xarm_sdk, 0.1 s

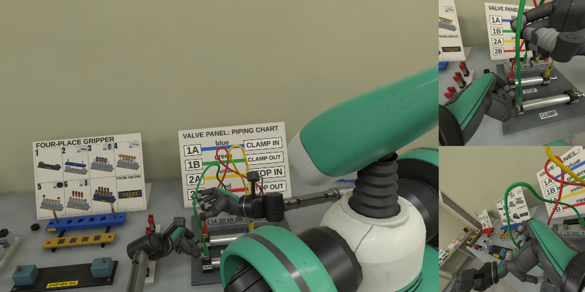R 461 114 1095, 27 94 -23, 96 -28 0, 17, tips 17 24 106, 17 70 107, 6 43 74, -10 40 66, -21 39 59. L 458 111 949, -25 -59 -77, -91 40 -1, 14, tips 15 -27 124, 15 -67 126, 7 -44 73, -10 -40 66, -22 -39 59. Base. Camera -236 436 1673, 76 -46 -45, -54 -84 -6
right.set_servo_cartesian([461.0, 114.1, 1094.8, -180.0, -76.9, 73.7])
right.set_gripper_position(153)
right.move_thumb(17.2, 24.3, 106.2)
right.move_index(17.0, 69.6, 107.3)
right.move_middle(5.7, 43.5, 74.2)
right.move_ring(-9.7, 40.3, 65.9)
right.move_little(-21.1, 39.3, 59.3)
left.set_servo_cartesian([457.6, 111.0, 948.6, -179.0, -39.7, -114.5])
left.set_gripper_position(125)
left.move_thumb(15.4, -26.6, 124.3)
left.move_index(15.1, -67.2, 125.7)
left.move_middle(6.7, -44.2, 73.3)
left.move_ring(-9.7, -40.3, 66.2)
left.move_little(-21.6, -39.1, 59.2)
base.move(0.0, 0.0, 0.0)

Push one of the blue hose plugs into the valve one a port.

right.set_servo_cartesian([450.7, 95.6, 1092.3, -179.5, -75.6, 71.1])
right.move_thumb(17.0, 23.7, 106.5)
right.move_index(17.0, 69.7, 107.4)
right.move_middle(5.7, 43.5, 74.4)
right.move_ring(-9.8, 40.2, 65.1)
right.move_little(-20.9, 39.3, 59.5)
left.set_servo_cartesian([468.9, 128.1, 972.2, -178.9, -39.6, -114.5])
left.move_thumb(15.2, -26.7, 124.3)
left.move_index(15.8, -67.2, 125.6)
left.move_middle(6.6, -44.4, 73.4)
left.move_ring(-9.7, -40.4, 65.7)
left.move_little(-21.4, -39.2, 59.3)
base.move(-0.1, 0.0, 0.0)
